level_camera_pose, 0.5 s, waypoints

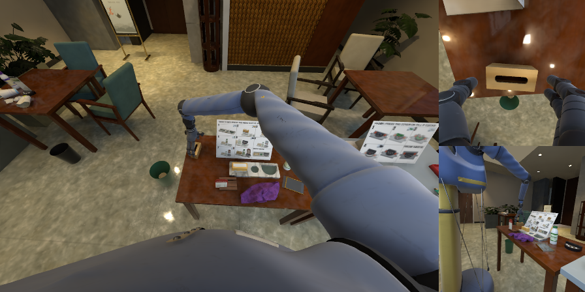R -187 889 663, 0 100 0, -19 0 -98, 139, tips 0 -81 176, 15 80 178, -15 80 178. Base. Camera 1741, 0 80 59, 100 0 0
R453722416500600500481500402139t500500500i500500500m500500500 B500500500

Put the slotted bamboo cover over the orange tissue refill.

R454732416500600500481500402139
